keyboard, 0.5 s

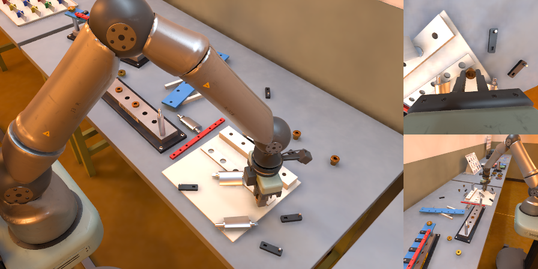R 141 746 505, 0 100 0, 20 0 -98, 23. Camera 782, 0 72 70, 100 1 0

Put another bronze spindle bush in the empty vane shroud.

> r16 x23
